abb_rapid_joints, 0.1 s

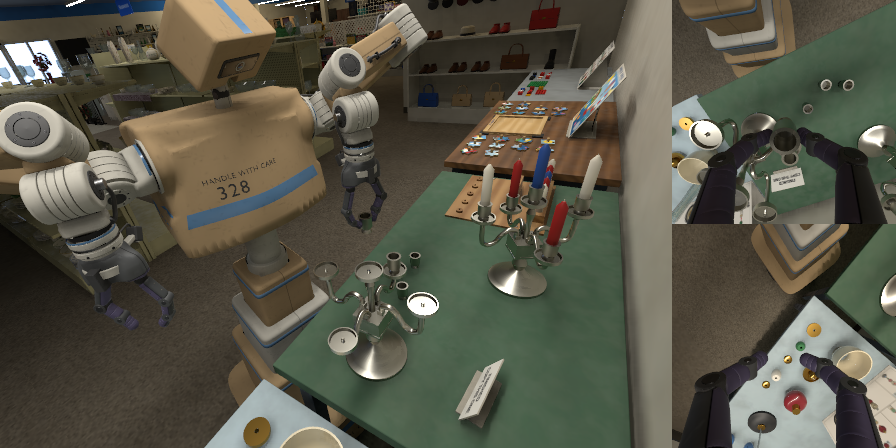R joints 146 51 -122 133 -77 31 115, 288 -326 261, 0 0 -100, 62 78 0, 36, tips 0 -27 146, 0 26 146. L joints 128 14 -105 112 -71 31 93, 331 127 255, 0 1 -100, 9 100 1, 23, tips 0 21 145, 0 -18 145. Torso joints 481. Base. Camera 799 -281 637, -70 49 -53, 63 77 -12
T_ROB_R: MoveAbsJ [145.8,51.4,-122.4,133.2,-77.3,31.1,114.5], vmax, fine, tool0;
T_ROB_R: g_MoveTo 36.3;
T_ROB_R: Set_thumb [0.0,-26.9,145.7];
T_ROB_R: Set_index [0.0,26.0,146.2];
T_ROB_L: MoveAbsJ [128.4,14.3,-105.3,112.3,-71.0,30.7,92.9], vmax, fine, tool0;
T_ROB_L: g_MoveTo 23.0;
T_ROB_L: Set_thumb [0.0,21.1,145.0];
T_ROB_L: Set_index [0.0,-18.5,145.4];
Set_torso [480.8];
Set_base [0.0,0.0,0.0];

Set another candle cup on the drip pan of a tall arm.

T_ROB_R: MoveAbsJ [145.9,51.5,-122.4,133.2,-77.3,31.2,114.4], vmax, fine, tool0;
T_ROB_R: Set_index [0.0,26.5,146.1];
T_ROB_L: MoveAbsJ [129.8,7.0,-106.3,106.0,-67.9,33.1,102.8], vmax, fine, tool0;
T_ROB_L: g_MoveTo 8.3;
T_ROB_L: Set_thumb [0.0,5.4,138.9];
T_ROB_L: Set_index [0.0,3.3,136.1];
